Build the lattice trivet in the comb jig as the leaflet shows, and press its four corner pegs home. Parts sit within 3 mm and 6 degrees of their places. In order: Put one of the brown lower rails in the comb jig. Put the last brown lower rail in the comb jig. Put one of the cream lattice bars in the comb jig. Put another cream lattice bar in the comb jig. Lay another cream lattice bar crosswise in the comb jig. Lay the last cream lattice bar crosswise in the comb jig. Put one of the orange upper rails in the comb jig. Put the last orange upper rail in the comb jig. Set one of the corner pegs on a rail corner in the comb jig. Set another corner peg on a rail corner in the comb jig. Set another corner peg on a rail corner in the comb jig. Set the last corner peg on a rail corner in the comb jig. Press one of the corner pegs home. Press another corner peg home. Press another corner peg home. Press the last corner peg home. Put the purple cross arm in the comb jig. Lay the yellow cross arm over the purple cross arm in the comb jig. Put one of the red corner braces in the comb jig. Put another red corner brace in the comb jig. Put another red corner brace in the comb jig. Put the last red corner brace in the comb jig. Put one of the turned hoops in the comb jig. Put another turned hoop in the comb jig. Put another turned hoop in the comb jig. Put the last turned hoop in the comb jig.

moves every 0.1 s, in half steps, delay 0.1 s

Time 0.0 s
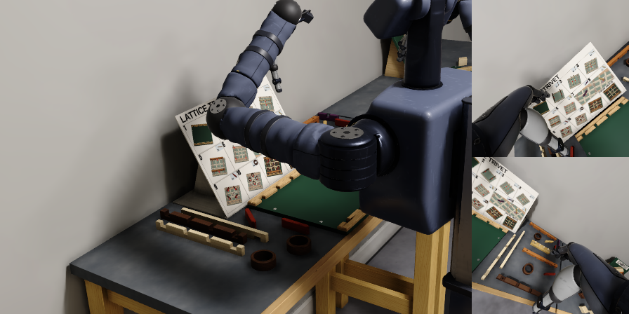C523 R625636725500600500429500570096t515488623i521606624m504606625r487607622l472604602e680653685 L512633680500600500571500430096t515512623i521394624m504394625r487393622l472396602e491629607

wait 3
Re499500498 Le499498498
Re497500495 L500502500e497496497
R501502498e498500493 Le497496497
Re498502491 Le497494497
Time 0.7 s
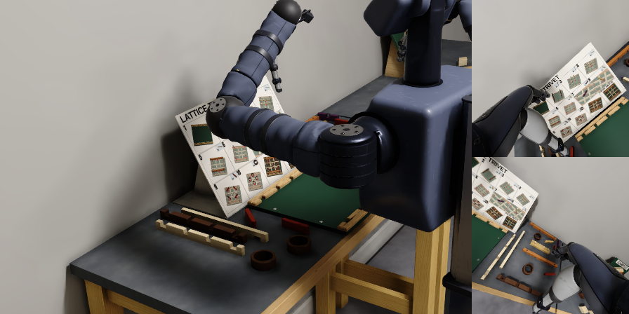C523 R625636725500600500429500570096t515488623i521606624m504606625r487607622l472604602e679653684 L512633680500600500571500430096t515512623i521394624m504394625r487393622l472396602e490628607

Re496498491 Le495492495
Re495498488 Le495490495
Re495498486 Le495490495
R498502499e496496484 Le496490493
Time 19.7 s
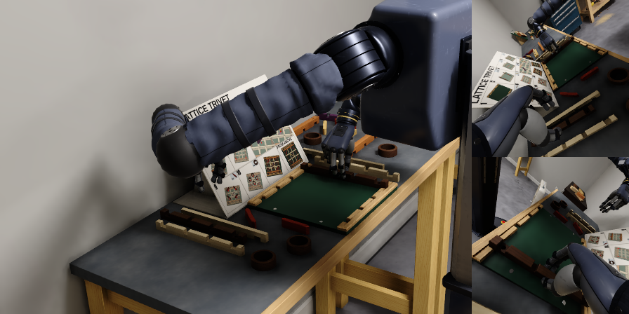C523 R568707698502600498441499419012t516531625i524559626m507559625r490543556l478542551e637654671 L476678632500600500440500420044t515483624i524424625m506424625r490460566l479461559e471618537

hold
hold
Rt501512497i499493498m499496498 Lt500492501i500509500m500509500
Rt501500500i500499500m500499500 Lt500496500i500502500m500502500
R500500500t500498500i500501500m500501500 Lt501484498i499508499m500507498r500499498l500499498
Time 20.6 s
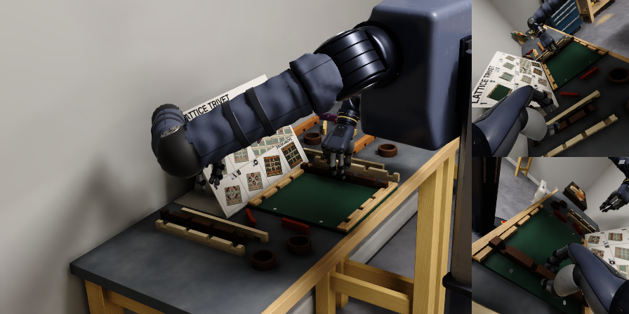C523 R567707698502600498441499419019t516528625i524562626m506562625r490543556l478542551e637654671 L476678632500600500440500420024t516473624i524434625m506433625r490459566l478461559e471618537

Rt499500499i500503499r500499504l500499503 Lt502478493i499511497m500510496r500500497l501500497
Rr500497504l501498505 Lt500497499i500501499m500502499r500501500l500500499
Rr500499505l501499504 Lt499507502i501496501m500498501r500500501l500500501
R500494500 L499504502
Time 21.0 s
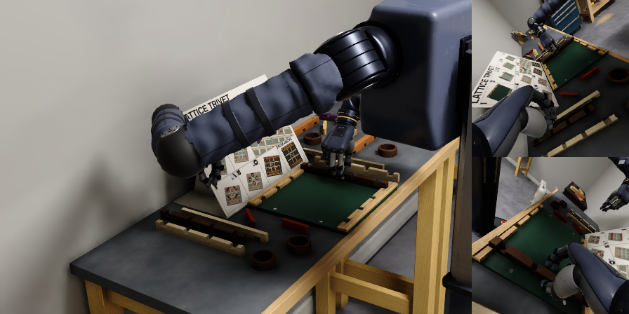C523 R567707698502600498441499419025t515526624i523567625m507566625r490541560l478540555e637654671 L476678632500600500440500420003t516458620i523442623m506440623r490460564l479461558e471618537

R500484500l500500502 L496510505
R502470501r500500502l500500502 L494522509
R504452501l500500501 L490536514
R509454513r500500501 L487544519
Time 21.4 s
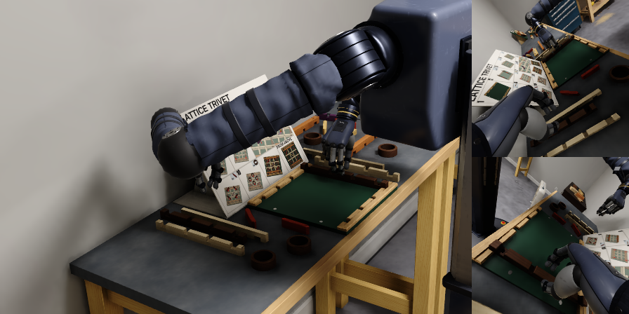C523 R568704698502600498441500419025t515526624i523567625m507566625r490540565l479539559e638653672 L475681633500600500440500420021t515471624i524435625m506436625r490460566l479461560e472619539

R521476531500500500500e505492512 L484548521
R531498546501500502500e505490512 L484550522
R537510556 L485550523
R537512556502500501500 L486546521
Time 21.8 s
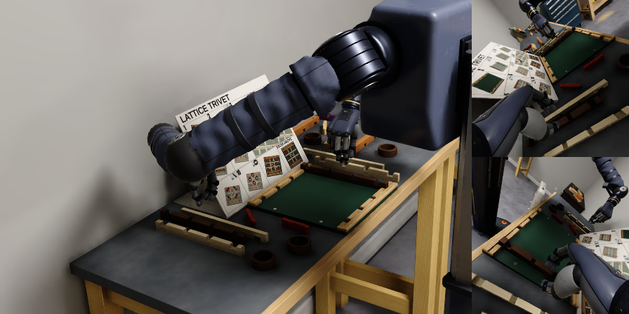C523 R572698704501600499441499419025t515526624i523567625m507567625r490540566l479539560e640651674 L472692637501600500440500420021t515471624i524435625m506436625r490460566l479461560e474625546

R532510548502500501500 L487540517
R524508535 L491530512
R517504523502500501500 L492520508
R509504513 L495512505
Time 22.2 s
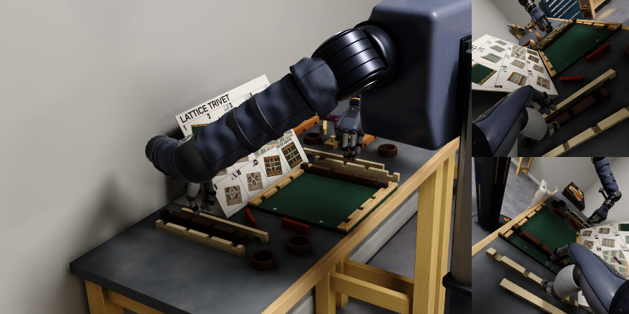C523 R579700715500600499441500419025t515526624i523567625m507567625r490540566l479539560e640648678 L469701641501600500440500420021t515471624i524435625m506436625r490460566l479461560e477629553

R505502505 L498504501
hold
R500500500
hold
L500500500
hold
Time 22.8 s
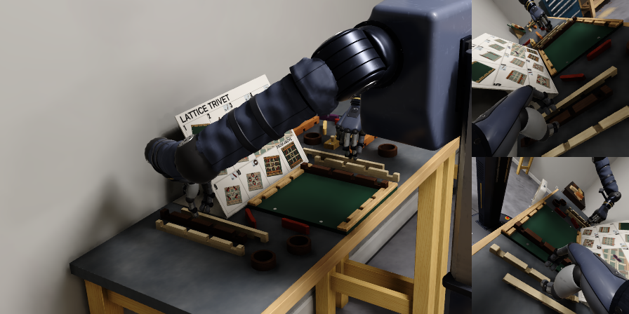C523 R580701717500600500441500419025t515526624i523567625m507567625r490540566l479539560e640647679 L468702642500600500440500420021t515471624i524435625m506436625r490460566l479461560e477629555

L500502500
L500508500
L500514500
L500522500501502502500
L501524498
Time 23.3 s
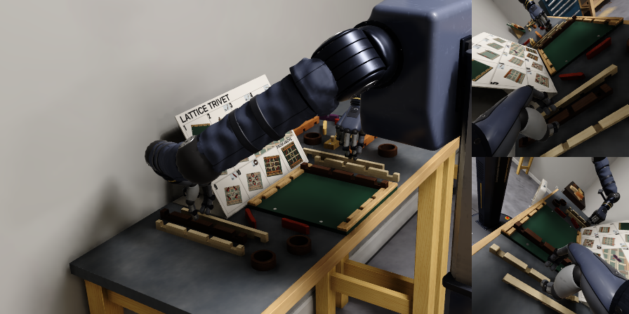C523 R580701717500600500441500419025t515526624i523567625m507567625r490540566l479539560e640647679 L468704642500600500440500420021t515471624i524435625m506436625r490460566l479461560e478630555

L501520498
L500516500
L502514501
L502512501
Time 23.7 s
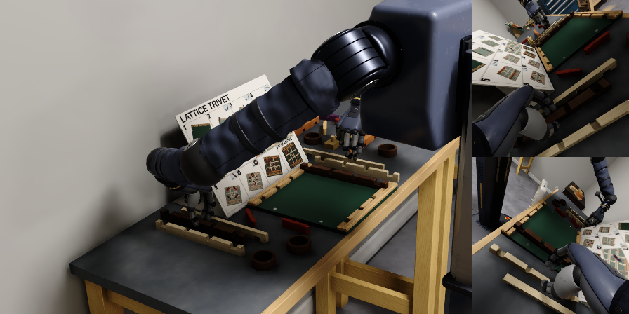C523 R580701717500600500441500419025t515526624i523567625m507567625r490540566l479539560e640647679 L468708642499600500440500420021t515471624i524435625m506436625r490460566l479461560e479632557

L501512498m500497501
L501512498m501496502
hold
Lm501494503
hold
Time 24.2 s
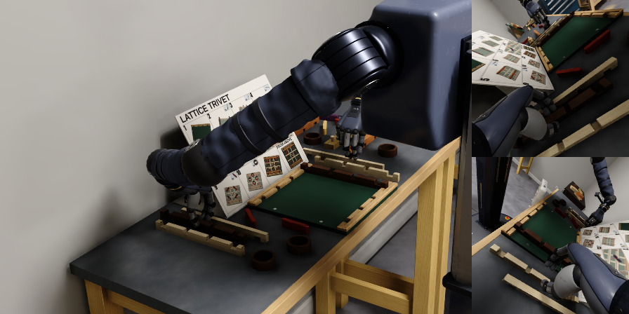C523 R580701716500600500441500419025t515526624i523567625m507567625r490540566l479539560e640647679 L468709642499600502440501420019t515471624i524436625m506438623r490460566l479461560e480633557

Lm500493504
Li500498501m500493504
Lm500492504
L502510499m500491503
L501506496m500491503
hold
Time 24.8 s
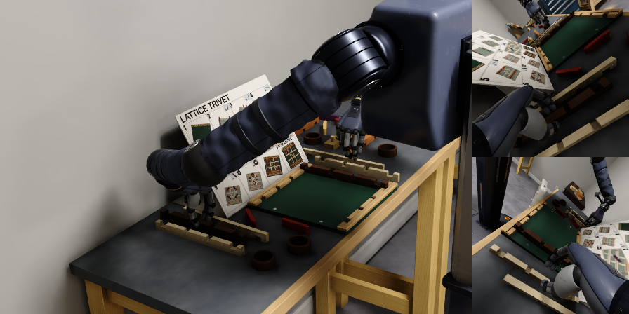C523 R580701716500600500441500419025t515526624i523567625m507567625r490540566l479539560e640647679 L468709642499600501440501420023t515471624i524434626m506433627r490460566l479461560e480633557

L499502498i500501499
L499504496m500498500
L499506498m500499500
L499508498m500501499
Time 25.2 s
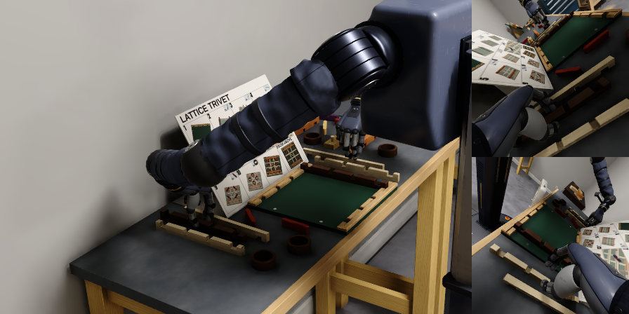C523 R580701717500600500441500419025t515526624i523567625m507567625r490540566l479539560e640647679 L468709642499600501440500420024t515471624i524435625m506430627r490460566l479461560e480633557

Lm500502499
Lm500503499
L499508496m500503500
Lm500503500
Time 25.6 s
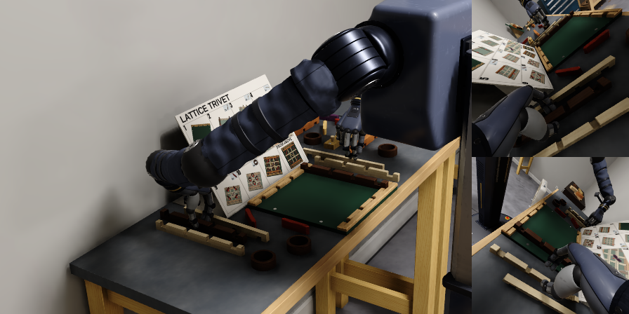C523 R580701717500600500441500419025t515526624i523567625m507567625r490540566l479539560e640647679 L468710642499600501440501420022t515471624i524435625m506433626r490460566l479461560e480633557

hold
hold
hold
hold
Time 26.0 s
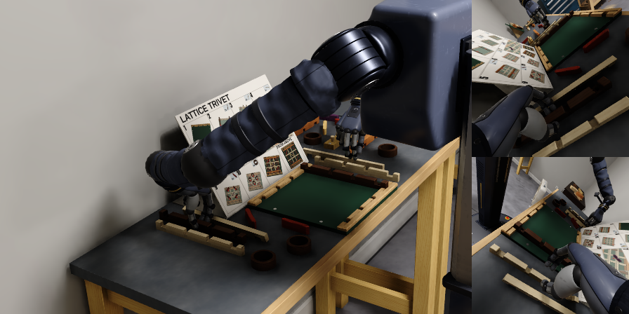C523 R580701717500600500441500419025t515526624i523567625m507567625r490540566l479539560e640647679 L468710641499600501440501420021t515471624i524435625m506437625r490460566l479461560e480633557

L502506501m500498501
L504506501m500497501
L504506501
L502506501498500499500m500496501
hold
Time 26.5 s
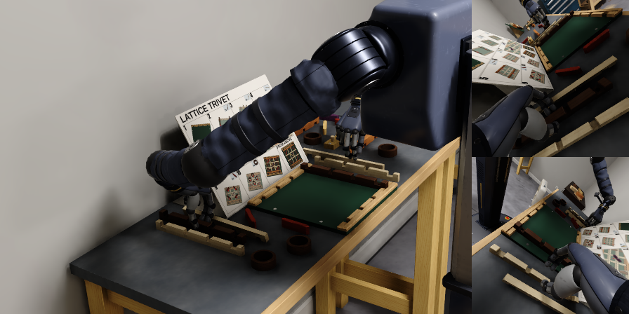C523 R580701717500600500441500419025t515526624i523567625m507567625r490540566l479539560e640647679 L468710642499600501440501420020t515471624i524435625m506437625r490460566l479461560e480633557

Lm500496501
Lm500496501
hold
hold
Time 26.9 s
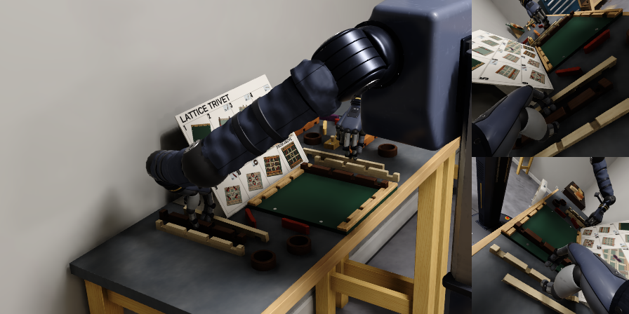C523 R580701717500600500441500419025t515526624i523567625m507567625r490540566l479539560e640647679 L468710642500600501440501420021t515471624i524435625m506435625r490460566l479461560e480633557

hold
hold
hold
hold
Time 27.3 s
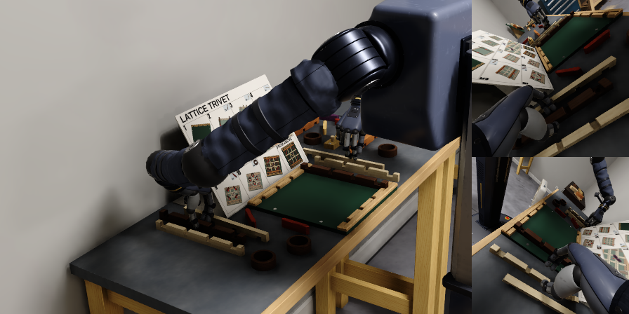C523 R580701717500600500441500419025t515526624i523567625m507567625r490540566l479539560e640647679 L468710642500600501440501420022t515471624i524435625m506434625r490460566l479461560e480633557

L501506498m500499501
L501502498
L501500498
L501498498
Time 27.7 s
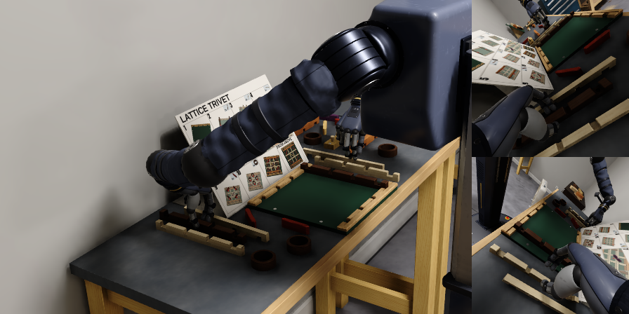C523 R580701717500600500441500419025t515526624i523567625m507567625r490540566l479539560e640647679 L468709642500600501440501420022t515471624i524435625m506434626r490460566l479461560e480633557

L501498498m500501500
L500496500
Lm500502499
L498498499
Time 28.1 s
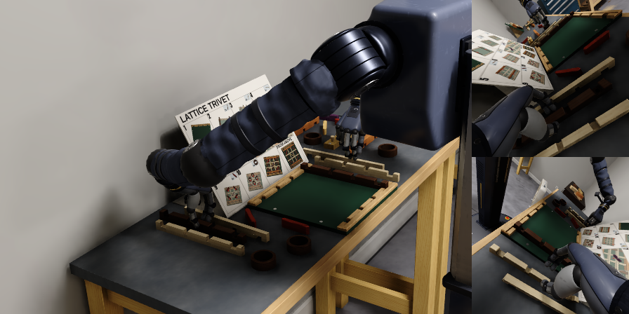C523 R580701717500600500441500419025t515526624i523567625m507567625r490540566l479539560e640647679 L468709642500600501440500420022t515471624i524435625m506433626r490460566l479461560e480633557

hold
hold
hold
L501500498500498500500t500502500i500498500m500498500
L499500498e494494498
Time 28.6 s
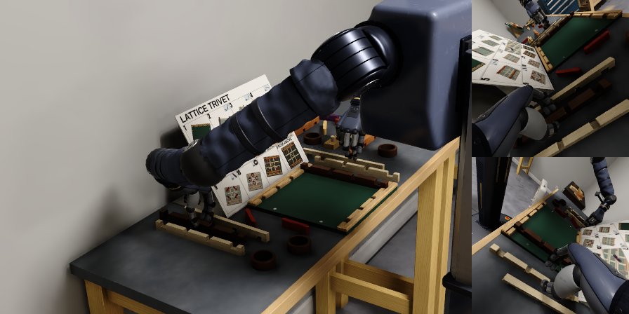C523 R580701717500600500441500419025t515526624i523567625m507567625r490540566l479539560e640647679 L468709642500600500440500420022t515471624i524435625m506435625r490460566l479461560e480632557

L499504498
L500506500
L502508501
L499506502
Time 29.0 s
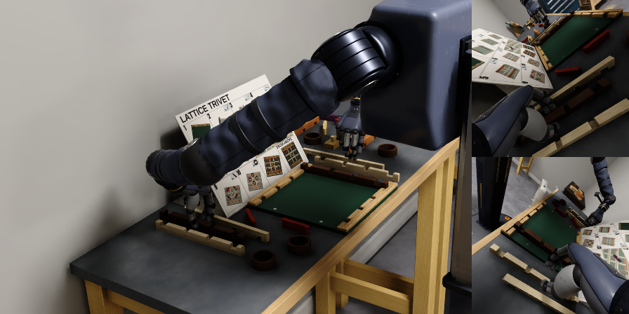C523 R580701717500600500441500419025t515526624i523567625m507567625r490540566l479539560e640647679 L468710641500600500441500420025t514473624i524433625m506433625r490460566l479461560e479632556

L500504500
L500504500
L500502500
hold
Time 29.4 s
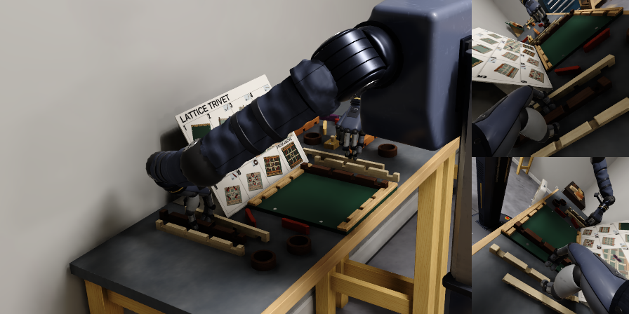C523 R580701717500600500441500419025t515526624i523567625m507567625r490540566l479539560e640647679 L468711641500600500441500420025t514473624i524433625m506433625r490460566l479461560e480632557

hold
hold
Lt501495500i500504500m500505500
hold
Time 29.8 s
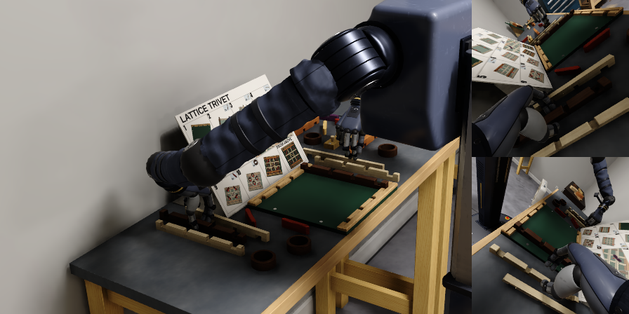C523 R580701717500600500441500419025t515526624i523567625m507567625r490540566l479539560e640647679 L468711641500600500441500420025t514473624i524433625m506433625r490460566l479461560e480633557

Lt500495500i500504500m500505500
Lt500496500i500504500m500505500
Lt500501500i500504500m500501500
Li500505500
Lt501494498i499501499m500503498
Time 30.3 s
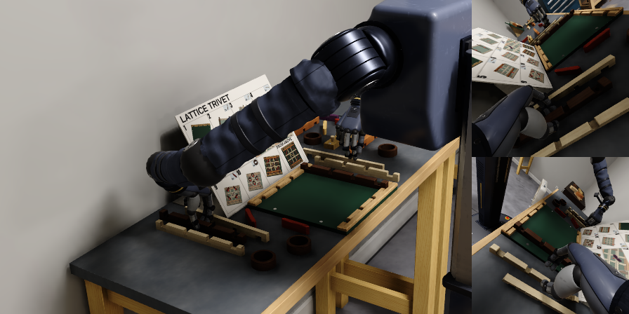C523 R580701717500600500441500419025t515526624i523567625m507567625r490540566l479539560e640647679 L468711641500600500440500420016t515469625i524438625m506438626r490460566l479461560e480632557

Lt501484495i499504498m500507497r500500497l500500498
Lt502477492i498507497m499510496
Lt502478493i499509497m499511496r500500497l501500497
Lr500500497l501499497
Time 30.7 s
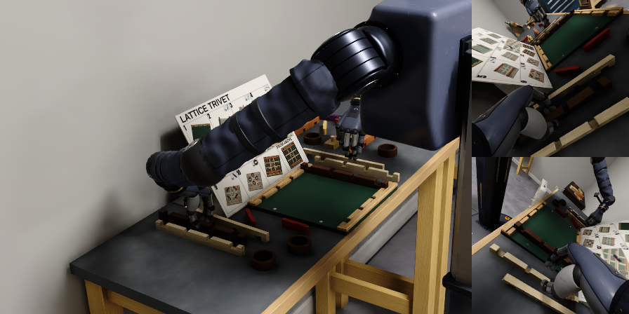C523 R580701717500600500441500419025t515526624i523567625m507567625r490540566l479539560e640647679 L468711641500600500441500420014t515467624i524439625m507439625r490460564l479461558e480632557

L500496500t502480493m500511495r500500497
L500490500r500500497l500500498
L500480500r500500497l500500498
L500468500
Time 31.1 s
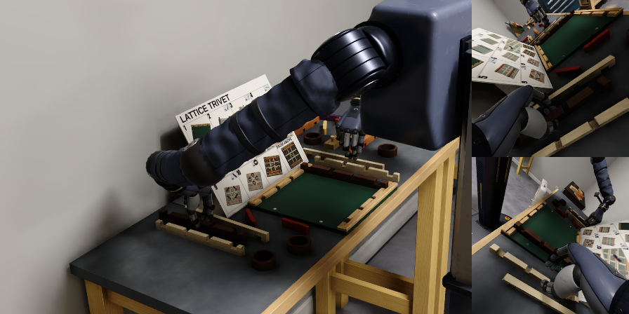C523 R580701717500600500441500419025t515526624i523567625m507567625r490540566l479539560e640647679 L468710641500600500440500420013t515467624i524439625m507439625r490460561l479460555e479632557

L501460498i498509497r500499497l500499498
L505458497
L514466493
L526474486r499499499l500499498
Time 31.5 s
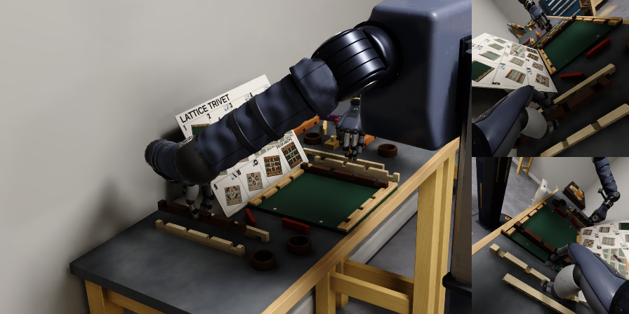C523 R580701717500600500441500419025t515526624i523567625m507567625r490540566l479539560e640647679 L468702641500600500441500420013t515467624i524439625m507439625r490459558l478459553e477629553

L541484478
L554494469
L561498465r500499499e498492456
L563498465e496492460
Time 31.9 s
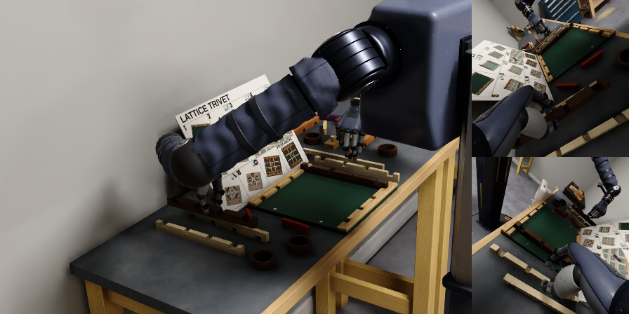C523 R580701717500600500441500419025t515526624i523567625m507567625r490540566l479539560e640647679 L477698637499600500441500420013t515467624i524439625m507439625r490458557l478458551e476628545

L563500465e500496461
L561500465e502498463
L561498465e503496466
L563500465
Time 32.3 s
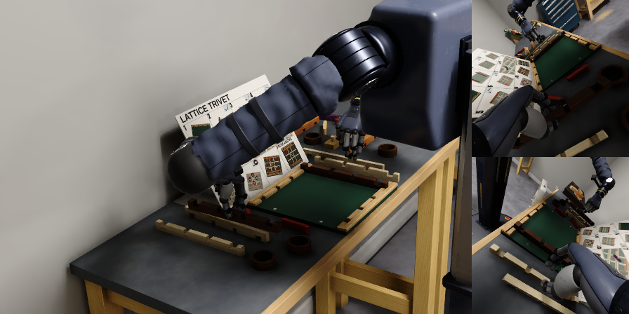C523 R580701717500600500441500419025t515526624i523567625m507567625r490540566l479539560e640647679 L491698629499600500441500420013t515467624i524439625m507439625r490458556l478458551e476626536

L562500469
L560500477
L557498489
L554500498
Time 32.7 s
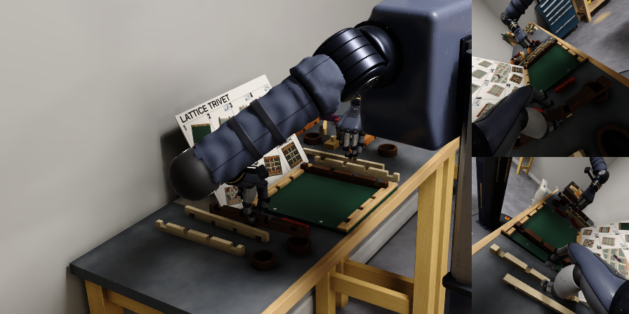C523 R580701717500600500441500419025t515526624i523567625m507567625r490540566l479539560e640647679 L503698623499600500441500420013t515467624i524439625m507439625r490458556l478458551e477626530

L551500512
L548498523
L544498537
L540500550
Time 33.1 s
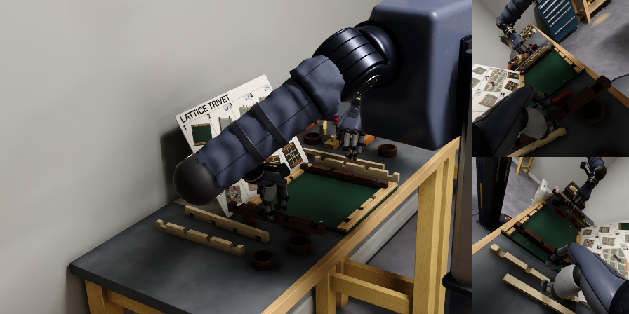C523 R580701717500600500441500419025t515526624i523567625m507567625r490540566l479539560e640647679 L515698624500600500441500420013t515467624i524439625m507439625r490458556l478458551e479630533

L536500558500502500500
L535500561
L535500561500500500500
L537498562
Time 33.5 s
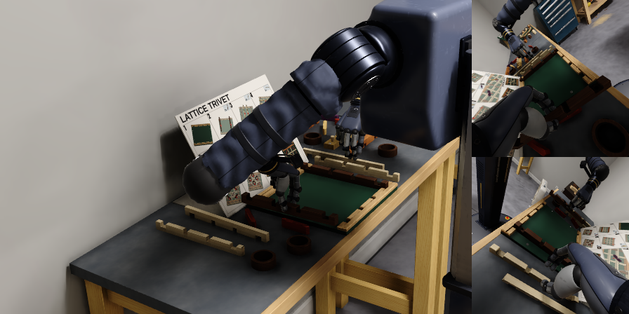C523 R580701717500600500441500419025t515526624i523567625m507567625r490540566l479539560e640647679 L525698637500600500440500420013t515467624i524439625m507439625r490458556l478458551e482636546

L536500559
L534502557e519510561
L527506545
L517512528
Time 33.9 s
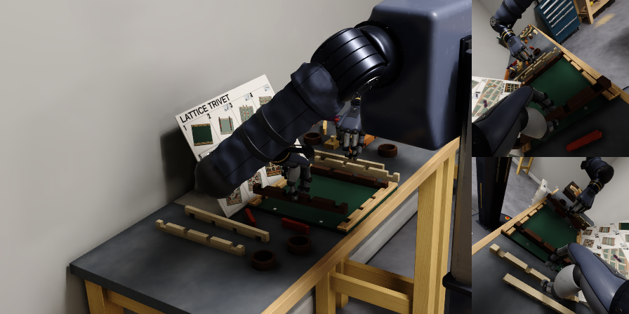C523 R580701717500600500441500419025t515526624i523567625m507567625r490540566l479539560e640647679 L532698651500600500440500420013t515467624i524439625m507439625r490458556l478458551e486640560

L508518510
L501518502
L500514500t501481493m498512494r500499500
L500510500
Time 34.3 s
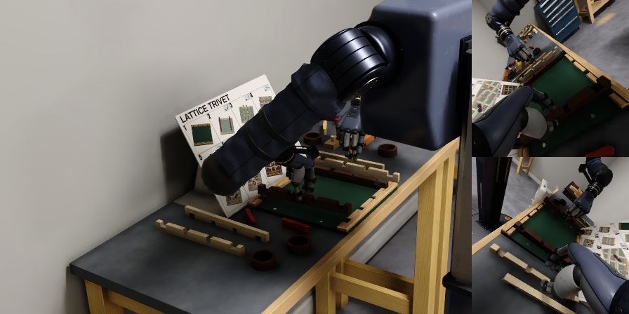C523 R580701717500600500441500419025t515526624i523567625m507567625r490540566l479539560e640647679 L535702655500600500440500420013t515467624i524439625m507439625r490458556l478458551e489642564

L500508500
hold
hold
hold
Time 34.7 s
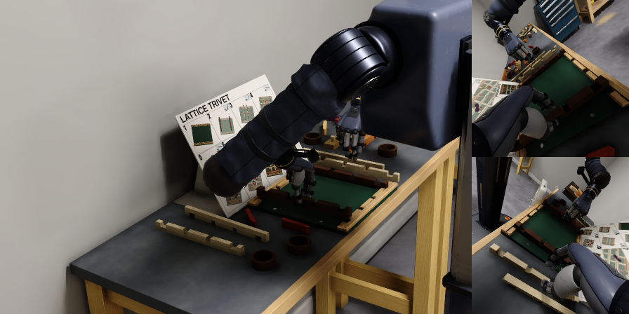C523 R580701717500600500441500419025t515526624i523567625m507567625r490540566l479539560e640647679 L535704655500600500440500420013t515467624i523439625m505440625r490457556l478458551e489642564

L499502498500502500500
L499504498500504500500
L499504498500504500500
L499502498500504500500
hold
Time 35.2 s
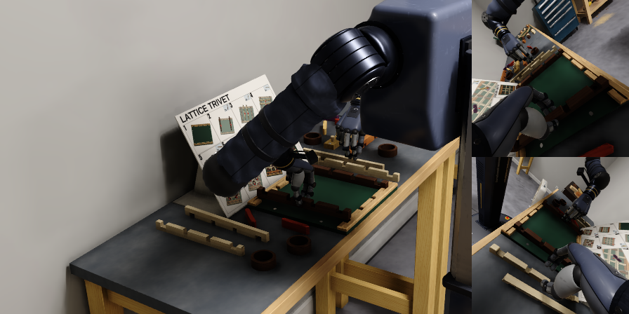C523 R580701717500600500441500419025t515526624i523567625m507567625r490540566l479539560e640647679 L534704654500600500438500421013t515467624i523439625m505440625r490457556l478458551e489642564

hold
Lt500480493m500511495
hold
hold
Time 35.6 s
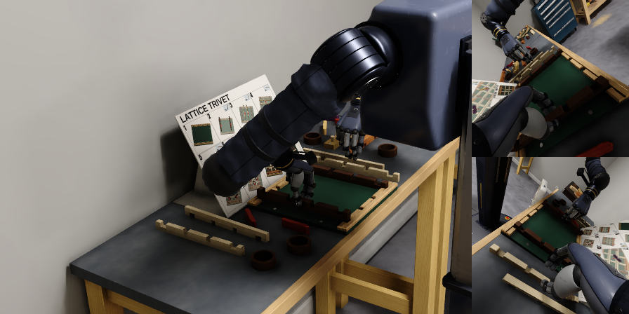C523 R580701717500600500441500419025t515526624i523567625m507567625r490540566l479539560e640647679 L534705654500600500437500422013t515467624i523439625m505440625r490457556l478458551e489642564

L501500498499504498500
L502500499497506497500
L500500500
L500502500
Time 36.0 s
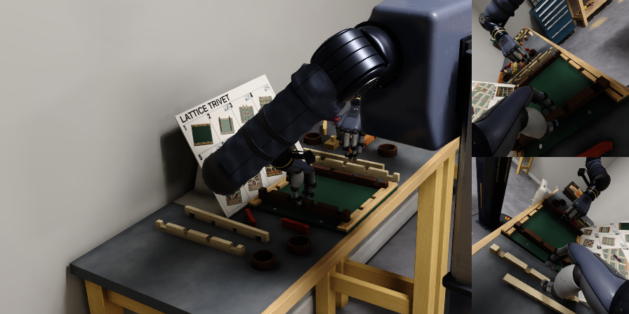C523 R580701717500600500441500419025t515526624i523567625m507567625r490540566l479539560e640647679 L535705654501600499435500424013t515467624i523439625m505440625r490457556l478458551e489642565

L498504499
L500504500
L500504500
hold
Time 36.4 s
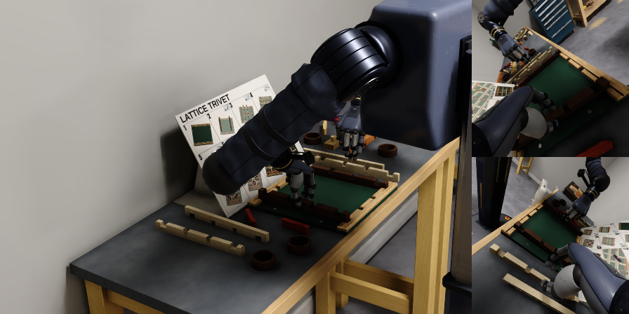C523 R580701717500600500441500419025t515526624i523567625m507567625r490540566l479539560e640647679 L534705654501600499435500424013t515467624i523439625m505440625r490457556l478458551e489642565

L501504498
L501506498
L500508500
L500510500
L501512498
L501514498
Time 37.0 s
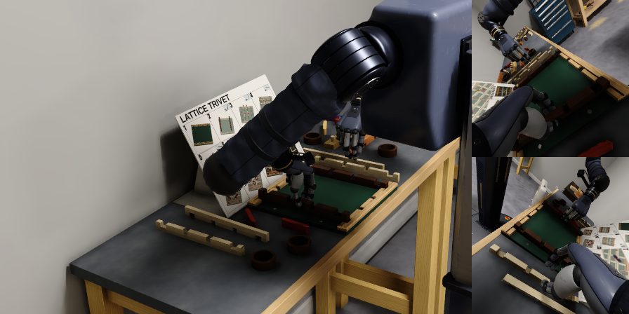C523 R580701716500600500441500419025t515526624i523567625m507567625r490540566l479539560e640647679 L534706654501600499435500424013t515467624i523439625m505440625r490457556l478458551e489642565

hold
L501516498
hold
L499516498
Lt500480493i499508498m500510497
hold
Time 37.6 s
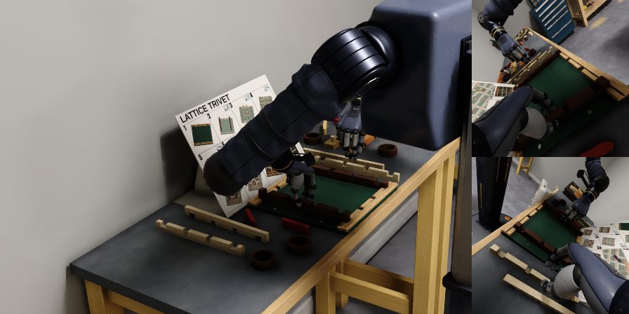C523 R580701716500600500441500419025t515526624i523567625m507567625r490540566l479539560e640647679 L535706654501600499435500424013t514467624i523440625m505440624r490457556l478458551e489642565

hold
L499508498
L499502498
L498498499
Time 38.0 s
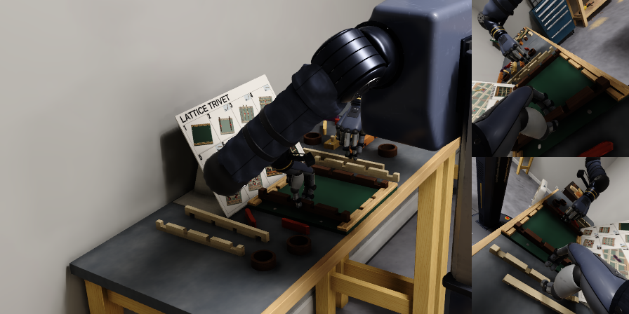C523 R580701716500600500441500419025t515526624i523567625m507567625r490540566l479539560e640647679 L535706654501600499435500424013t514467624i523439625m505440625r490457556l478458551e489642565

L498494499
L501494498500498500500
L501494498500496500500
Lm500511494
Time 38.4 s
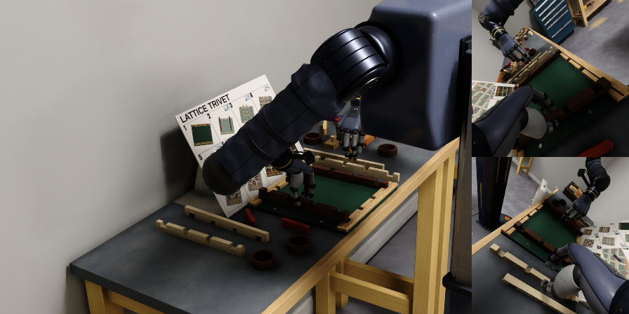C523 R580701717500600500441500419025t515526624i523567625m507567625r490540566l479539560e640647679 L534705654501600499436500423013t514467624i523439625m505439626r490457556l478458551e489642565

hold
hold
hold
hold
